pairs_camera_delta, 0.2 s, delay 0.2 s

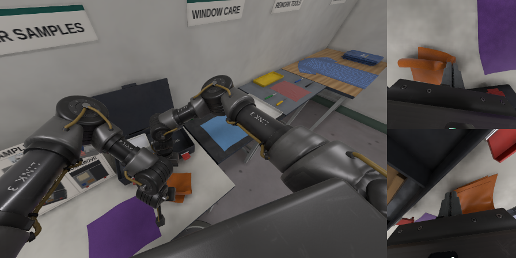R -125 217 654, 0 81 59, 100 1 -1, 3. L -126 296 583, 0 50 87, -100 -2 1, 2. Base. Head -17 48. Camera 667, 0 -67 -75

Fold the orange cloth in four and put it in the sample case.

R: position x=-19 y=+9 z=+12 rotation rx=+0.3 ry=-0.1 rz=+0.2 grip=-2 | L: position x=-19 y=+10 z=+11 rotation rx=+0.1 ry=+0.0 rz=+0.0 grip=+2 | base forward=+0 left=+0 turn_left=+0.0 | head pan=+0.1 tilt=+0.0
